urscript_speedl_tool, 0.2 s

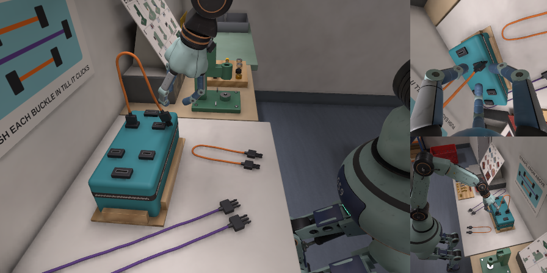R -77 290 546, -35 92 18, 41 32 -85, 44, tips 0 -30 147, 26 15 147, -26 15 147. Base. Camera 499, 0 61 80, 100 0 0

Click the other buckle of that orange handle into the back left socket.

speedl(in_tool([-0.038, 0.011, 0.015, -0.35, 0.13, 0.22]), a=5)
rq_move(177)
set_thumb([0.000, 0.000, 0.000])
set_index([0.000, 0.000, 0.000])
set_middle([0.000, 0.000, 0.000])
set_base([0.000, 0.000, 0.00])
